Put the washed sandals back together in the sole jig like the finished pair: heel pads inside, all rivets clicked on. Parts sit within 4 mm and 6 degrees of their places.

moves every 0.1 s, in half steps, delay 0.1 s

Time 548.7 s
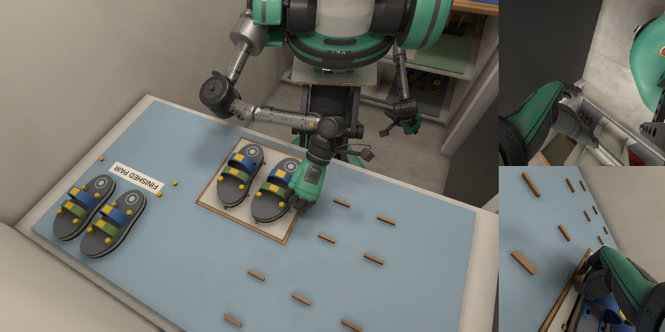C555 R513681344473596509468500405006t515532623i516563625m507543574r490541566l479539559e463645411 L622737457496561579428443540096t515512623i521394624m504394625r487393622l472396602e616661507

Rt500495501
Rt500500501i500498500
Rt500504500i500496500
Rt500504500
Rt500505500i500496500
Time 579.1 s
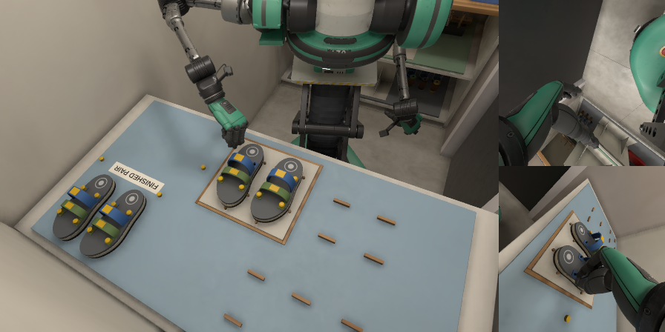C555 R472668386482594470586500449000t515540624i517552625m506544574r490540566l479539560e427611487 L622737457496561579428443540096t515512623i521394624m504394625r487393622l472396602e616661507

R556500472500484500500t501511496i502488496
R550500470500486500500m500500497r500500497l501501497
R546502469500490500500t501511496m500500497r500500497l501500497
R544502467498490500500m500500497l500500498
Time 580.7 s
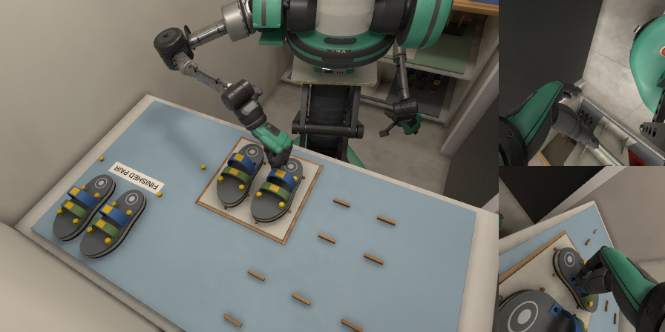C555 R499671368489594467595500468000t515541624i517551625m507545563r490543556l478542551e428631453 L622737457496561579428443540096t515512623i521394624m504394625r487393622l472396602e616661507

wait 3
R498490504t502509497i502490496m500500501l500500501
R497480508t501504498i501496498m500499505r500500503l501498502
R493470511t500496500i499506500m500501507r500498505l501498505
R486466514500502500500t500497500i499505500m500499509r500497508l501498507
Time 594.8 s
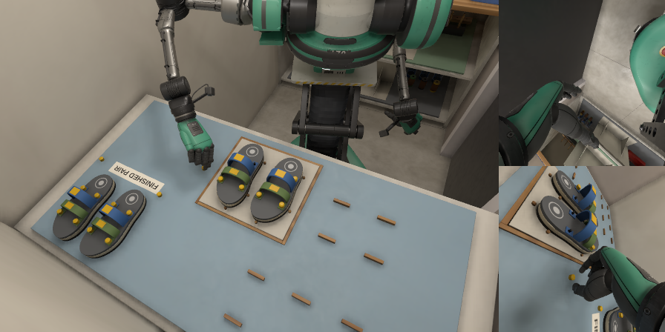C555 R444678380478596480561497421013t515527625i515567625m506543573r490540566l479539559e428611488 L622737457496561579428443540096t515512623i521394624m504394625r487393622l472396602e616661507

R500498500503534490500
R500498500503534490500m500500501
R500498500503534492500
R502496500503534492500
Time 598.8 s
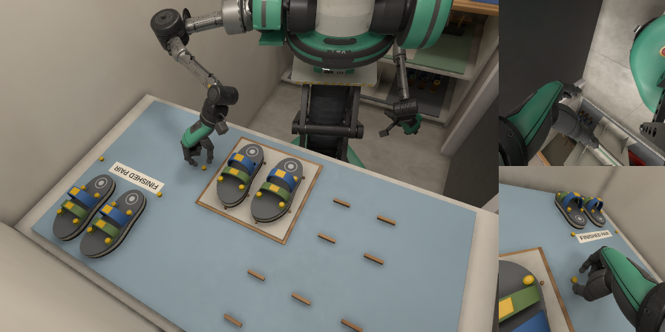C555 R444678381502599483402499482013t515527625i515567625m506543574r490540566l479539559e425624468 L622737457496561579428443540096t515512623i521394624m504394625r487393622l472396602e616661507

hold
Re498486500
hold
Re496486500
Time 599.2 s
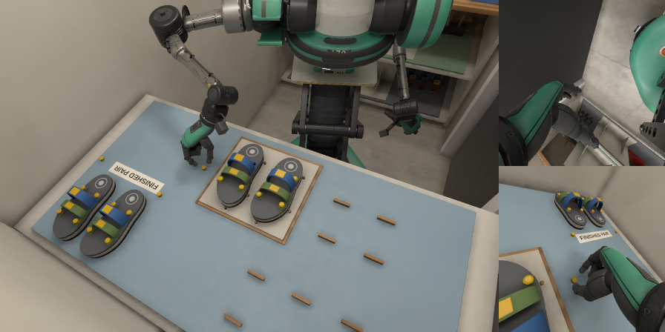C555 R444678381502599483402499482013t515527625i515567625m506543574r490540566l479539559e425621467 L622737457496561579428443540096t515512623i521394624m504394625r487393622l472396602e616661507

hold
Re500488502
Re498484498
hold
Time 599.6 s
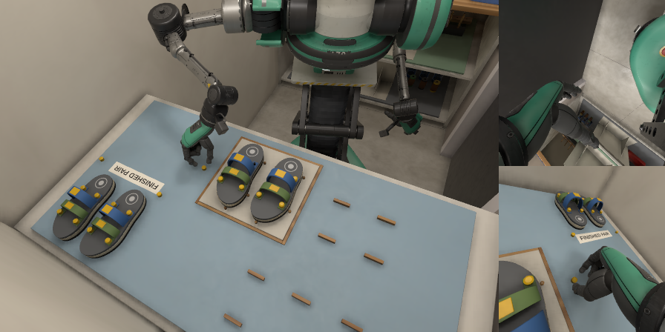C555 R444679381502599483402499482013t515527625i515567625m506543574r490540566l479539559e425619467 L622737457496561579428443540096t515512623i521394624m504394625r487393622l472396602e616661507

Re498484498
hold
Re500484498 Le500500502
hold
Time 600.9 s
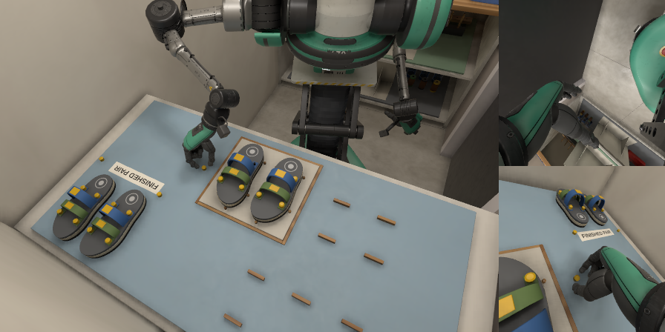C555 R445682381502599483402499482013t515527625i515567625m506543574r490540566l479539559e425616465 L622737457496561579428443540096t515512623i521394624m504394625r487393622l472396602e616661507

R500510502
R500506500
R500506500
Rt499500500
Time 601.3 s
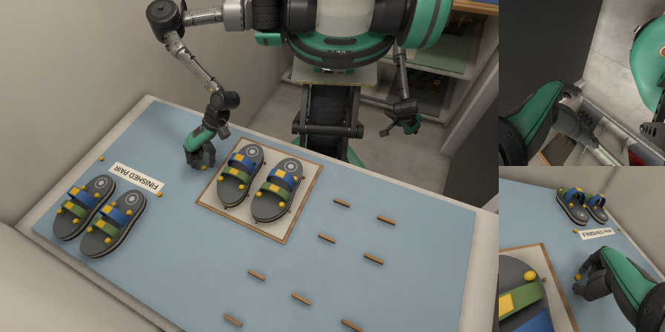C555 R445683381503599483402500482013t515527624i515567625m506543574r490540566l479539559e425616465 L622737457496561579428443540096t515512623i521394624m504394625r487393622l472396602e616661507

hold
hold
R498506500500500500500
R496506498
Rt500499500
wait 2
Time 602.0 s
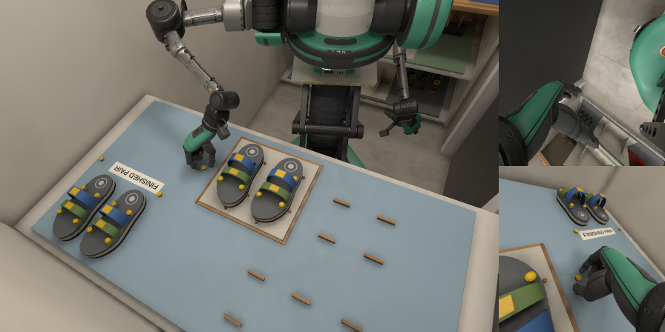C555 R444683381503598483402500482014t514526624i515567625m506543574r490540566l479539559e425616465 L622737457496561579428443540096t515512623i521394624m504394625r487393622l472396602e616661507

R496506500t501501500
Rt501506499i501495499m500500499r500500499
Rt502511498i502490498m500500497r500500497l500500497
Rt502515496i502487496m500500497
Rt501512497i501490497m500500497r500500497
Rm500500497r500500497l501500498
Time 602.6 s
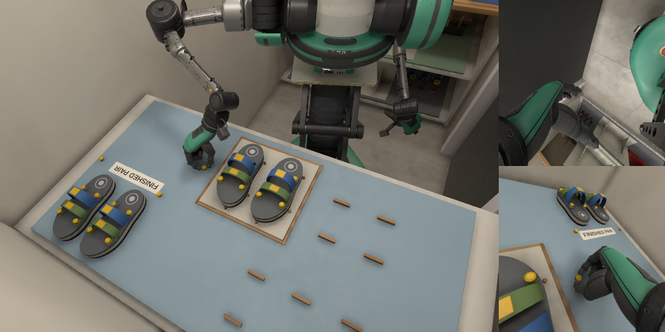C555 R444684381503599483402500482002t516534623i516559623m506543571r490540563l479540557e425616465 L622737457496561579428443540096t515512623i521394624m504394625r487393622l472396602e616661507

Ri501495499m500500497l501501498
Rt500506499m500500497r500500497l500501498
Rt500505499i500496499m500500497r500500497l500500498
Rt500504499m500500497l500500498
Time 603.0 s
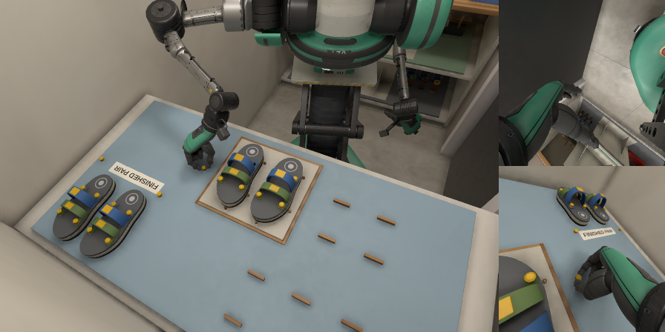C555 R444683381503598483402500482002t516534623i517559624m506543568r491540560l479540554e425616464 L622737457496561579428443540096t515512623i521394624m504394625r487393622l472396602e616661507

Ri500496499m500500497r499501498l500501498
Rl500501498
Rt500503499m500501498r500501499
Rr500501499l500501499
R498498500t500503500
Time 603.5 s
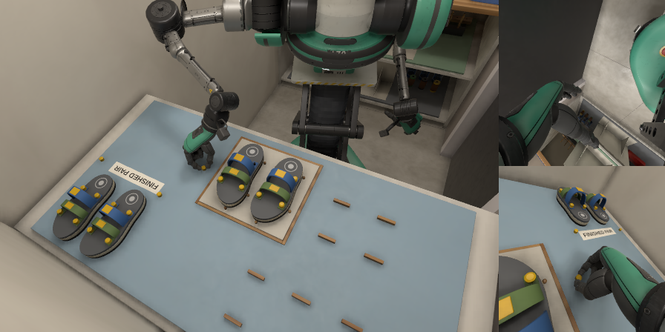C555 R444683381503598483402500482003t515534623i516559624m506544563r490541557l479541551e425616464 L622737457496561579428443540096t515512623i521394624m504394625r487393622l472396602e616661507

R498494502m500501500r500502499
R498490500i501497500
R500490500t500505499m500500501r500501500l500499501
R500492500i500496499
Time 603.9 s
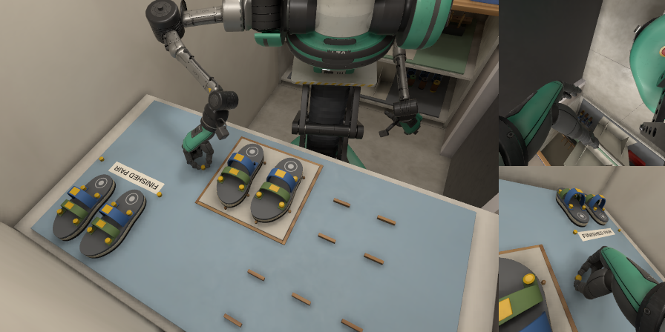C555 R444682381503599483402500482003t515534624i516560625m506545563r490543556l478542551e425616465 L622737457496561579428443540096t515512623i521394624m504394625r487393622l472396602e616661507

Ri500495499
Ri500494498
hold
R502500500t500505499
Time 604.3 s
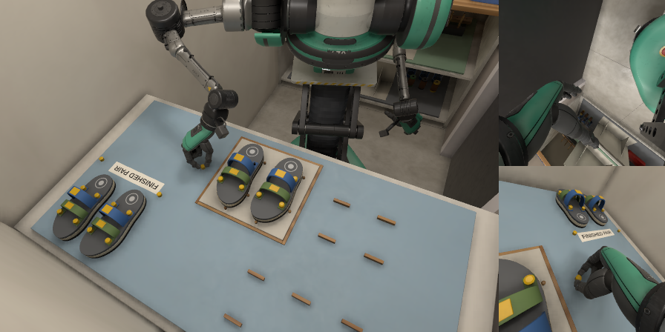C555 R444681381503599483402500482003t515534624i516559624m506544564r490543557l478541552e425616465 L622737457496561579428443540096t515512623i521394624m504394625r487393622l472396602e616661507

R506494503500502500500i501495499
R511488505500504500500
R517478510500506500500
R523472513500508500500
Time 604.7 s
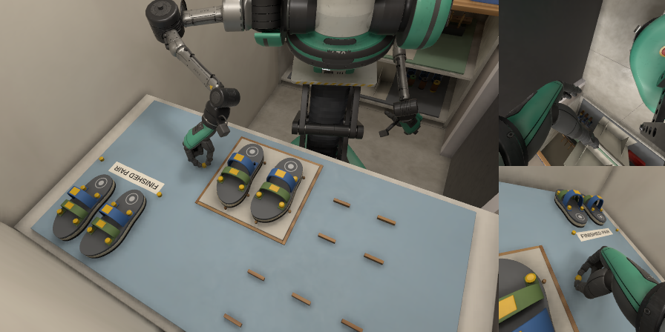C555 R446679382502599483401500485002t514534624i516559625m506544564r490543557l478541552e425615465 L622737457496561579428443540096t515512623i521394624m504394625r487393622l472396602e616661507

R526470515500512500500t501506498
R533474514500514500500
R539478515502514500500
R543482513502516500500
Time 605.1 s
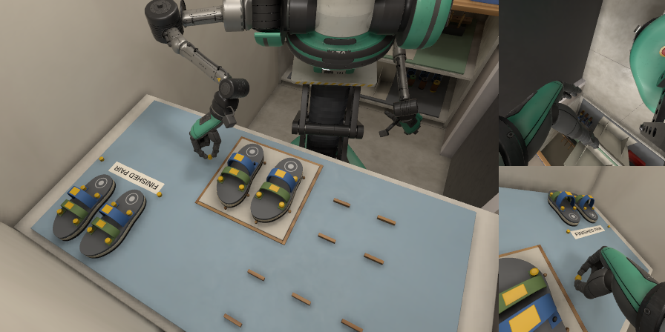C555 R453673385500598483400499494002t515535624i516559625m506544564r490543557l478541552e426613461 L622737457496561579428443540096t515512623i521394624m504394625r487393622l472396602e616661507

R543486513500518500500
R541488511500518500500
R540490505502516500500
R539494497502512498500
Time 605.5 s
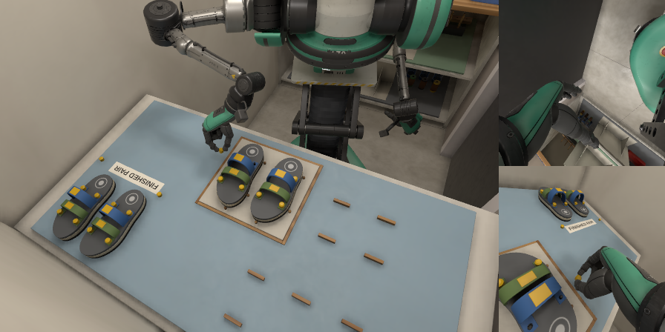C555 R461671387498598483400499507002t515535624i516559625m506544564r490543557l478541552e428610451 L622737457496561579428443540096t515512623i521394624m504394625r487393622l472396602e616661507

R536500488500512498500
R532502484500510500500
R528504483500508500500
R522504484
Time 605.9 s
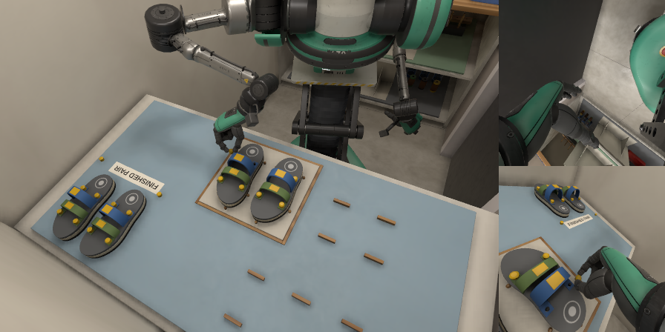C555 R468671384497598483401499515002t515535624i516559625m506544564r490543557l478541552e431608441 L622737457496561579428443540096t515512623i521394624m504394625r487393622l472396602e616661507

R514502488
R507502493
R502502496
hold
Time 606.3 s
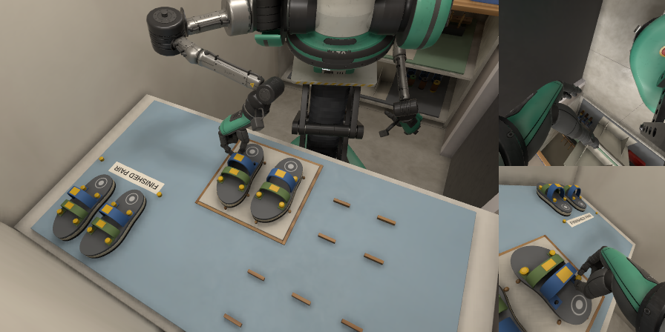C555 R470672382497599483401500515002t515535624i516559625m506544564r490543557l478541552e433608438 L622737457496561579428443540096t515512623i521394624m504394625r487393622l472396602e616661507

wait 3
R500502500
R498506500
R498508500
Rt502505499i501494498
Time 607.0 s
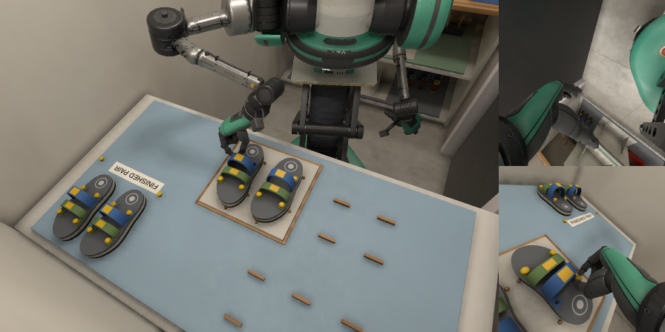C555 R470673382497598483401500515002t515535624i516559625m506544564r490543557l478541552e433609438 L622737457496561579428443540096t515512623i521394624m504394625r487393622l472396602e616661507

hold
hold
hold
hold
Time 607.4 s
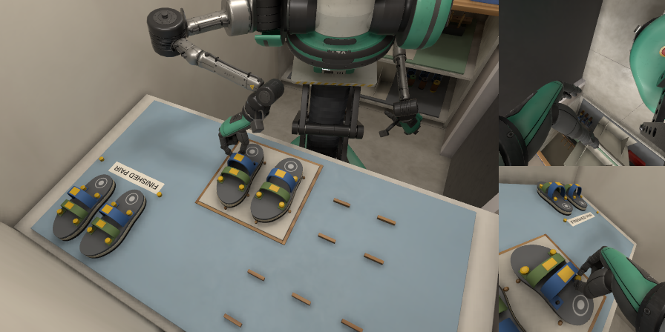C555 R470673382497599483401500515002t516534624i516559625m506544564r490543557l478541552e433609438 L622737457496561579428443540096t515512623i521394624m504394625r487393622l472396602e616661507

hold
R498498500
hold
hold
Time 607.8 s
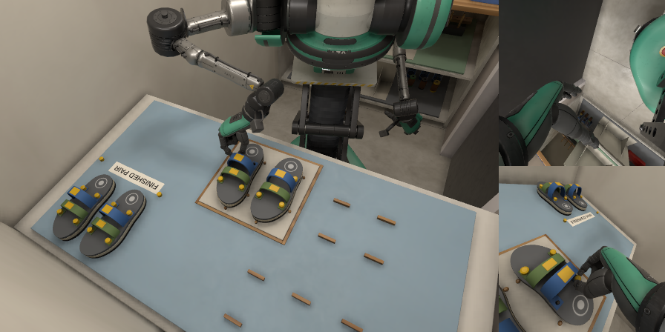C555 R470673382497599483401500515002t516534624i516558625m506544564r490543557l478541552e433609438 L622737457496561579428443540096t515512623i521394624m504394625r487393622l472396602e616661507

hold
R502502500
hold
R502504500e502494496
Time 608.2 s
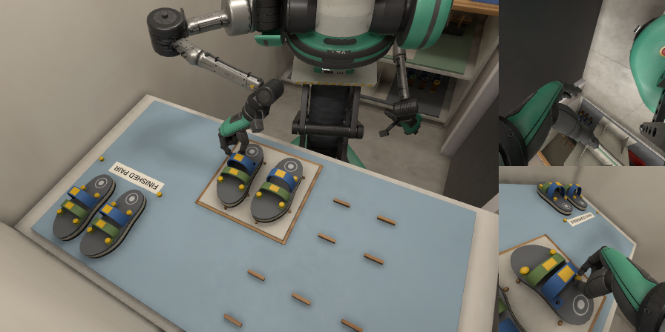C555 R470673382497598483401500515002t516534624i516559625m506544564r490543557l478541552e433609438 L622737457496561579428443540096t515512623i521394624m504394625r487393622l472396602e616661507

hold
hold
hold
R500502500
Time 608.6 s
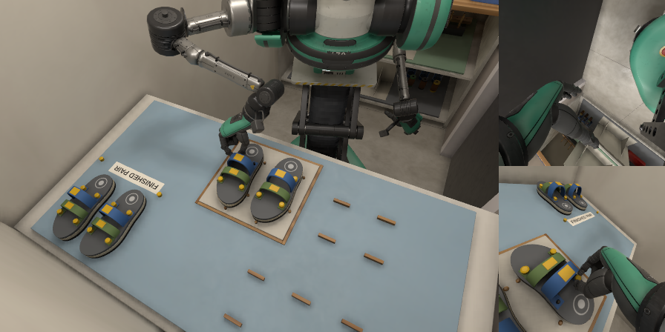C555 R470673382497598483401500515002t516534624i516559625m506544564r490543557l478541552e433608437 L622737457496561579428443540096t515512623i521394624m504394625r487393622l472396602e616661507

hold
hold
hold
R498502500t500511497i501490497r500499501
R498502498t501516495i502485495
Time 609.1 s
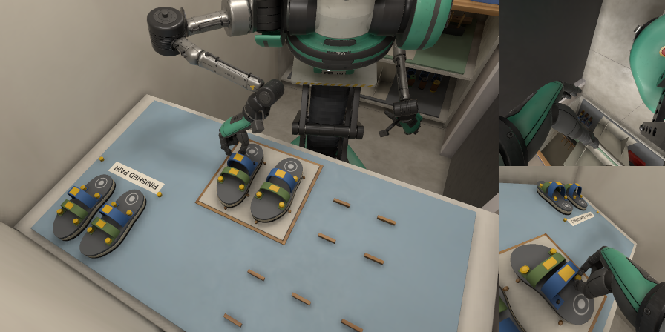C555 R470673382497598483401500515002t516534624i516559625m506544564r490543557l478541552e433608438 L622737457496561579428443540096t515512623i521394624m504394625r487393622l472396602e616661507

R498504498m500500499r499500499l501501499
R498506498t502516495i503485494m500501499
hold
Ri502485494
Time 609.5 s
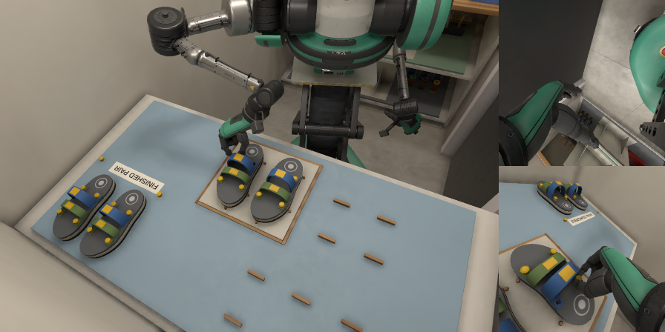C555 R470674382497599483401500515002t515535624i517558625m506545563r490543556l479542551e433608437 L622737457496561579428443540096t515512623i521394624m504394625r487393622l472396602e616661507

hold
hold
R500506500
hold
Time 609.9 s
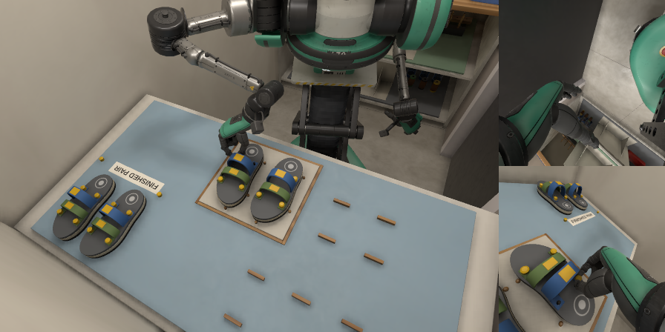C555 R470674382497598483401500515002t515534624i516558624m506545563r490543556l478542551e433608437 L622737457496561579428443540096t515512623i521394624m504394625r487393622l472396602e616661507

R498508500
R498510498
R498510498
hold
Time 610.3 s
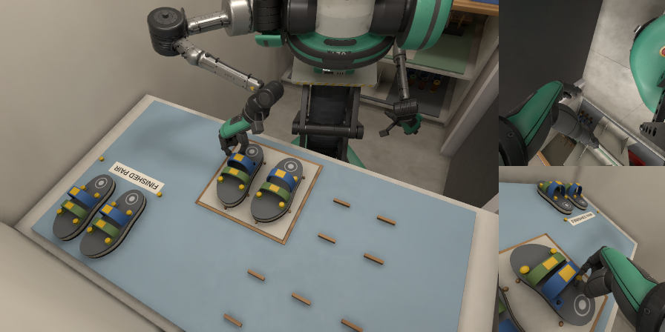C555 R470674382497598483401500515002t515534624i516557624m506545563r490543556l478542551e433609437 L622737457496561579428443540096t515512623i521394624m504394625r487393622l472396602e616661507

hold
hold
R498502500t502515495i502488496
R498496500t502512496i502491497r500501499
R498492500t501510497i501493498
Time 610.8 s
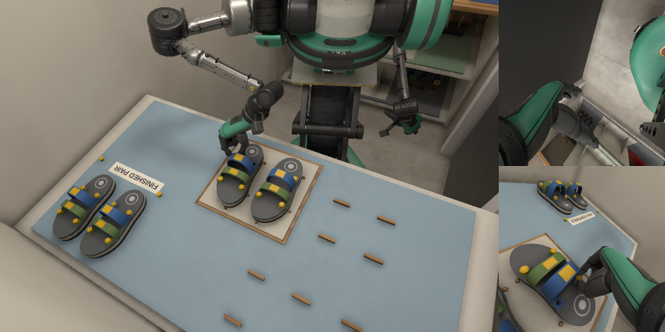C555 R470674382497598483401500515002t515534624i516557625m506545563r490543556l478542551e433609438 L622737457496561579428443540096t515512623i521394624m504394625r487393622l472396602e616661507

R498492500t501505499i500497499
R498492500m500499501r500499501l500499501
Rm500499502r500499502
Rt501507498l500499502
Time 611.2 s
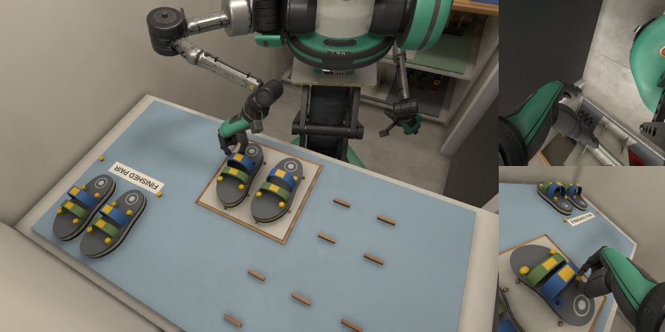C555 R470673382497599483401500515003t515533625i516558625m507544564r490542557l478541552e433608438 L622737457496561579428443540096t515512623i521394624m504394625r487393622l472396602e616661507

R500498500
hold
R500502500
R498506500
R498506502
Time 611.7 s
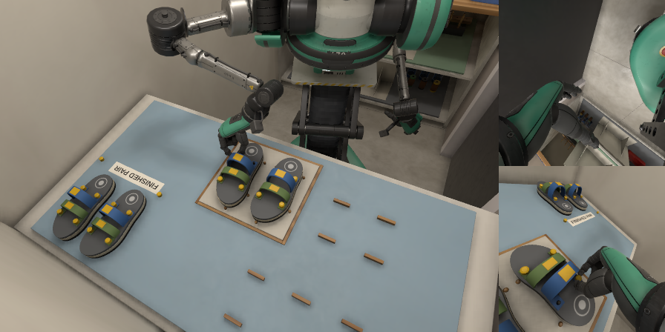C555 R470674382497598483401500515003t515533624i516558625m507544565r490542558l478541553e433608438 L622737457496561579428443540096t515512623i521394624m504394625r487393622l472396602e616661507

Rt501505498i500497499m500500502r500499501l501500501
Rt501506498
Rr500500501
Rt501505499
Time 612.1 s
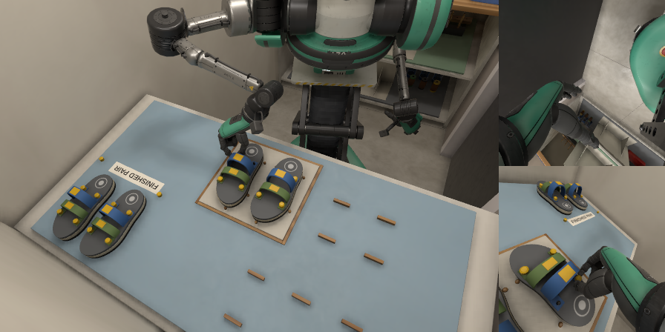C555 R470674382497598483401500515003t515533624i516558625m507544566r490542559l479541554e433609438 L622737457496561579428443540096t515512623i521394624m504394625r487393622l472396602e616661507

Rt500502500i500499500m500500499
Rt500499500i500501500r500500499
Rt500499500i500502500
Rt500499500i500503500
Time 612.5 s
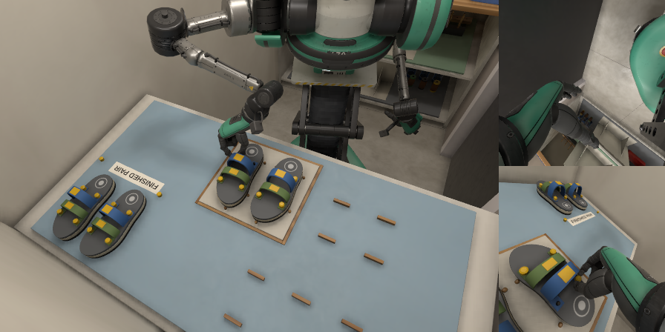C555 R470674382497598483401500515006t515531625i516559625m507544566r490542559l479541554e433609438 L622737457496561579428443540096t515512623i521394624m504394625r487393622l472396602e616661507

Rt500498500i499503500
Rt500497499i499504500
Rt500497499
Rt500498500m500500502r500500502l500499501
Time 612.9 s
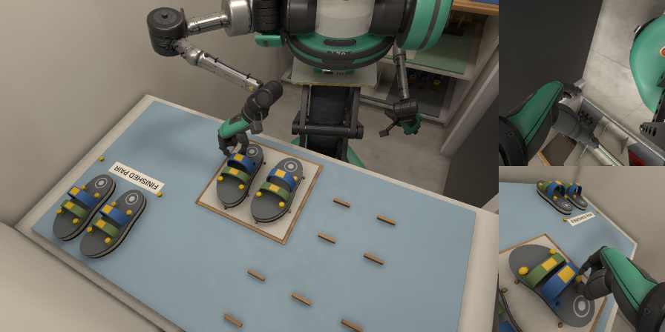C555 R469674382497599483401500515010t515528624i515563625m507544566r490542559l479541554e433609438 L622737457496561579428443540096t515512623i521394624m504394625r487393622l472396602e616661507

Ri500502501m500501504r500500503l500499502
Ri500502501m500500504r500500504l500500503
Rm500501504l500500503
Ri500501500m500500502r500500502
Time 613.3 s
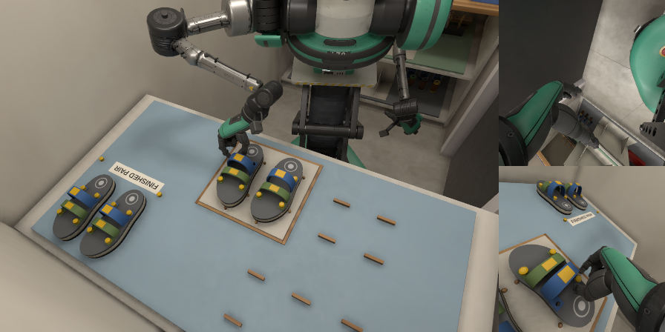C555 R469674382497599483401500515013t515527624i515566626m507545570r490542563l478540557e433609438 L622737457496561579428443540096t515512623i521394624m504394625r487393622l472396602e616661507

Rm499500502r500500502l500500502
Rm499500502
Rl500500501
R502496500m500500502r500499501
R502490500l501499501
R498484502r500499501
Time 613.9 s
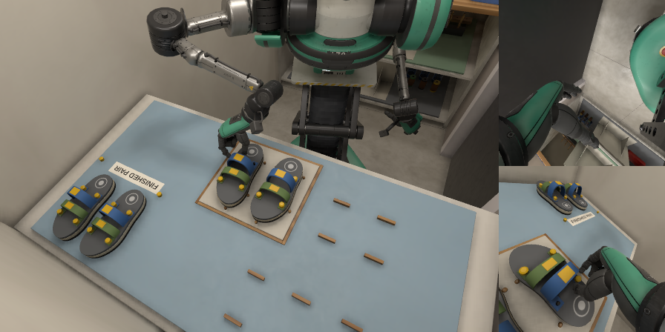C555 R470673382497599483401500515013t515527624i515566626m506544573r490541565l478540559e433608438 L622737457496561579428443540096t515512623i521394624m504394625r487393622l472396602e616661507

R491480505m500499501
R485476506500502500500
R477474509500504500500
R468474512500506500500
